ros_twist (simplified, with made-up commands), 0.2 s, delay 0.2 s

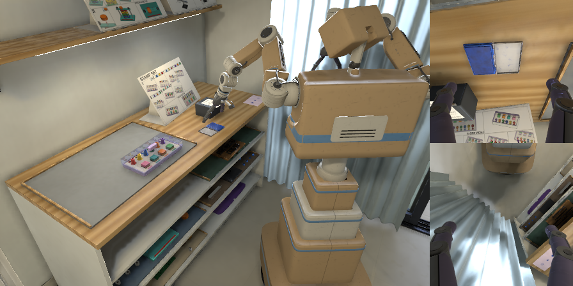R 408 -54 1080, 0 0 -100, 0 100 0, 126, tips 0 -74 146, 0 74 147. L 367 516 885, 25 31 -91, -77 63 0, 126, tips 0 74 146, 0 -74 147. Base. Camera -1031 523 1600, 84 -1 -54, -2 -100 -2

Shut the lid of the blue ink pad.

right_twist: {linear: {x: -0.004, y: 0.005, z: 0.002}, angular: {x: 0.00, y: 0.00, z: 0.00}}
right_gripper: {position: 0.126}
right_thumb: {thumb_x: 0.000, thumb_y: 0.000, thumb_z: 0.000}
right_index: {index_x: 0.000, index_y: 0.000, index_z: 0.000}
left_twist: {linear: {x: -0.004, y: 0.004, z: -0.001}, angular: {x: 0.00, y: 0.00, z: 0.00}}
left_gripper: {position: 0.126}
left_thumb: {thumb_x: 0.000, thumb_y: 0.000, thumb_z: 0.000}
left_index: {index_x: 0.000, index_y: 0.000, index_z: 0.000}
cmd_vel: {linear: {x: 0.009, y: -0.013}, angular: {z: 0.00}}
